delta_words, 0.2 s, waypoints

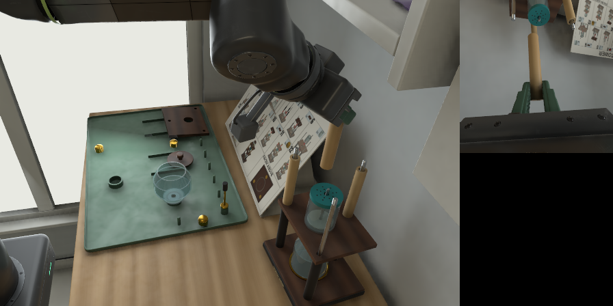R 162 289 462, 62 65 44, -58 0 81, 19. Base. Camera 734, 2 62 78, 100 -3 0

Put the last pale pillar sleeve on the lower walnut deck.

R right 14 down 19 near 25 cw 1 close 19 B500500500
